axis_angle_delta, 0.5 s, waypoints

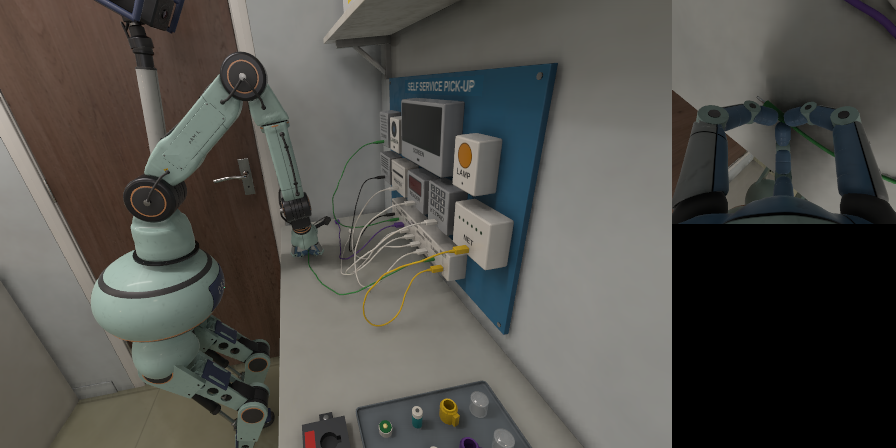R 338 114 9, 7 48 -88, -13 -87 -48, 8, tips 0 -16 131, 9 4 132, -9 4 132. Base. Camera 320 -836 539, 12 90 -42, 98 -17 -9

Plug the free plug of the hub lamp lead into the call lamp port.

position: 0.0 -0.1 1.7; rotation: 0.99 -0.16 0.00 8.6; gripper: 0.0; thumb: 0.0 0.1 0.0; index: -0.5 -0.2 -0.2; middle: 0.5 -0.1 -0.2
base: 0.0 0.0 0.0
